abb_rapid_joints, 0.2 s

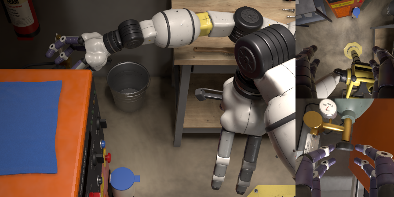R joints 101 1 -91 40 -99 32 99, 1181 89 1018, 79 45 -42, -55 83 -14, 77, tips 30 -51 235, 29 51 234, -29 50 234, -29 -50 235. L joints -6 147 48 88 -30 111 -40, 450 353 1315, 0 0 -100, 18 -98 0, 202, tips 29 117 235, 29 -117 234, -29 -117 234, -29 117 234. Torso joints 405. Camera 471 890 2169, 22 -55 -80, -93 -37 0
T_ROB_R: MoveAbsJ [100.6,1.2,-91.0,40.1,-99.4,32.4,98.6], vmax, fine, tool0;
T_ROB_R: g_MoveTo 76.5;
T_ROB_R: Set_thumb [29.8,-51.0,234.6];
T_ROB_R: Set_index [29.5,51.1,234.4];
T_ROB_R: Set_middle [-29.5,50.1,234.5];
T_ROB_R: Set_ring [-29.5,-50.3,234.5];
T_ROB_L: MoveAbsJ [-5.9,146.7,48.0,87.7,-29.5,110.6,-40.1], vmax, fine, tool0;
T_ROB_L: g_MoveTo 201.7;
T_ROB_L: Set_thumb [29.5,116.8,234.5];
T_ROB_L: Set_index [29.5,-116.9,234.5];
T_ROB_L: Set_middle [-29.5,-116.9,234.5];
T_ROB_L: Set_ring [-29.5,116.9,234.5];
Set_torso [405.0];

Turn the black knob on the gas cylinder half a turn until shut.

T_ROB_R: MoveAbsJ [100.6,1.3,-91.4,40.4,-100.1,32.0,99.8], vmax, fine, tool0;
T_ROB_R: g_MoveTo 76.4;
T_ROB_R: Set_thumb [29.8,-51.5,234.7];
T_ROB_R: Set_index [29.5,50.8,234.3];
T_ROB_R: Set_middle [-29.5,50.6,234.5];
T_ROB_R: Set_ring [-29.5,-50.7,234.6];
